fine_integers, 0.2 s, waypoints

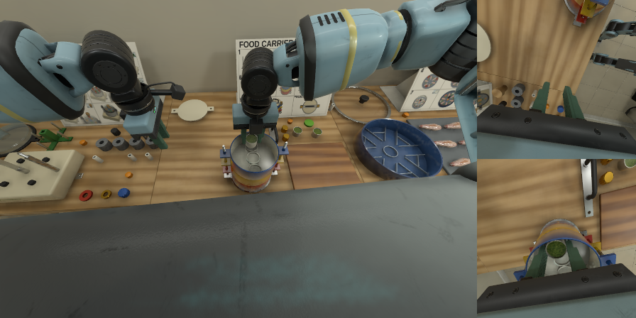R 440 -77 162, 0 0 -100, -4 -100 0, 37. L 432 173 202, 0 -1 -100, -100 0 0, 27. Base. Head -6 60. Camera 148 -7 558, 49 -5 -87, -10 -99 0
43979,-7731,16230,-31398,603,-48,3672,43197,17307,20183,22151,-22200,60,2747,0,0,0,-1010,10513

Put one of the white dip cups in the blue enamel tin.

43925,-7739,15993,-31398,579,-65,3319,43171,17322,20203,22157,-22196,71,2747,0,24,1,-990,10500
